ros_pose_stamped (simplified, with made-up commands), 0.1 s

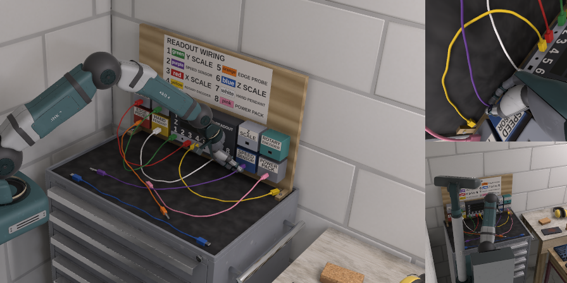R 717 -266 67, 36 -74 -57, 42 67 -61, 0, tips 15 31 126, 21 45 119, 5 40 64. Base. Camera -689 -1315 1118, 68 56 -48, 66 -75 6
pose: {position: {x: 0.7172, y: -0.2658, z: 0.0669}, orientation: {x: 0.127, y: 0.878, z: -0.384, w: 0.258}}
gripper: {position: 0.0000}
thumb: {thumb_x: 0.0152, thumb_y: 0.0310, thumb_z: 0.1264}
index: {index_x: 0.0207, index_y: 0.0450, index_z: 0.1189}
middle: {middle_x: 0.0051, middle_y: 0.0399, middle_z: 0.0638}
base: {forward: 0.0000, left: 0.0000, turn_left: 0.000}

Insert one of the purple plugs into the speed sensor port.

pose: {position: {x: 0.7241, y: -0.2650, z: 0.0689}, orientation: {x: 0.126, y: 0.876, z: -0.386, w: 0.261}}
thumb: {thumb_x: 0.0154, thumb_y: 0.0424, thumb_z: 0.1236}
index: {index_x: 0.0200, index_y: 0.0394, index_z: 0.1156}
middle: {middle_x: 0.0050, middle_y: 0.0395, middle_z: 0.0644}
